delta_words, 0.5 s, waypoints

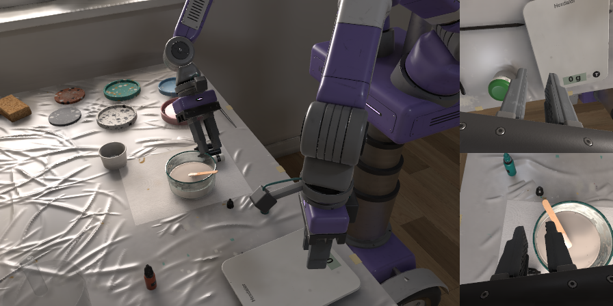R -56 607 805, 31 76 -57, -82 -9 -57, 25. L 122 529 429, 0 100 0, -2 0 100, 26. Camera 704, -1 62 79, 100 1 0

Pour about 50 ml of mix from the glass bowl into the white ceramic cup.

R tipaway 0 L right 36 up 22 near 72 tipaway 0
